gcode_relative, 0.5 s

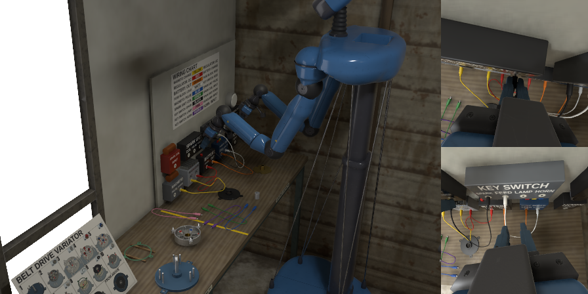R 543 -104 270, 53 10 -84, 18 -98 0, 26. L 626 117 211, 49 0 -87, 1 -100 0, 11. Base. Camera -474 2189 1256, 40 -82 -41, -90 -44 1

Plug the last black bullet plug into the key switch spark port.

T2 G91 G1 X4.2 Y0.2 Z0.1 A0.0 B0.0 C0.0 S0.0
